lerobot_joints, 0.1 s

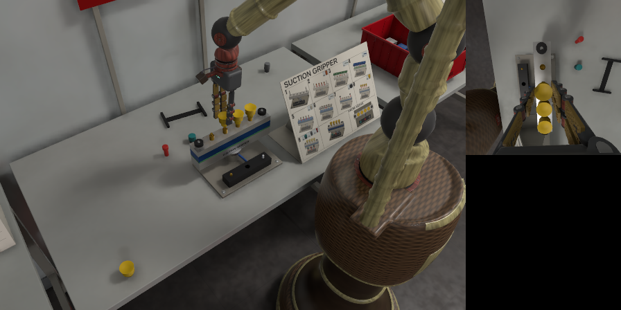R joints -22 2 32 99 4 45 117, 498 205 220, 1 5 -100, 99 -13 1, 36. Torso joints 284. Base. Camera -195 831 1018, 50 -48 -72, -70 -72 -1
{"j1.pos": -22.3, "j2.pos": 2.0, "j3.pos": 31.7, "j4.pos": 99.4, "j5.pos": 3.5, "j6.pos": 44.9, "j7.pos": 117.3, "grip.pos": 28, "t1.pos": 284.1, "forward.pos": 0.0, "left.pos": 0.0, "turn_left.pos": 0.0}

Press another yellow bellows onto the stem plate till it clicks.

{"j1.pos": -22.3, "j2.pos": 2.0, "j3.pos": 31.7, "j4.pos": 99.5, "j5.pos": 3.5, "j6.pos": 44.9, "j7.pos": 117.3, "grip.pos": 18, "t1.pos": 284.1, "forward.pos": 0.0, "left.pos": -0.2, "turn_left.pos": 0.0}
